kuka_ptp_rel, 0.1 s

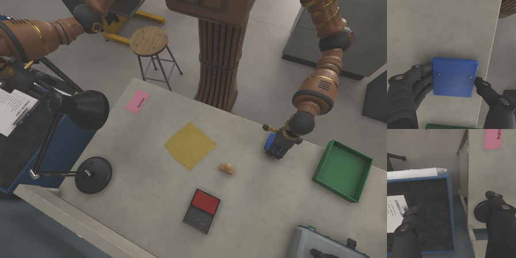R joints 51 23 62 16 -115 -102, 661 -452 255, 0 0 -100, 0 100 0, 126, tips 0 -75 145, 23 74 147, 0 74 147, -23 74 147. L joints -10 45 100 44 -86 2, 401 471 25, 1 0 -100, -100 9 -1, 80, tips 0 54 145, 23 -45 147, 0 -44 147, -23 -44 147. Torso joints 901. Camera 745 292 840, -30 -22 -93, -42 90 -8

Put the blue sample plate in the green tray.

R: PTP_REL {A1 0.05, A2 -0.05, A3 -0.10, A4 -0.07, A5 0.03, A6 -0.02}
L: PTP_REL {A1 0.10, A2 0.57, A3 0.39, A4 0.57, A5 -0.31, A6 0.35}
L: GRIP(65.7)
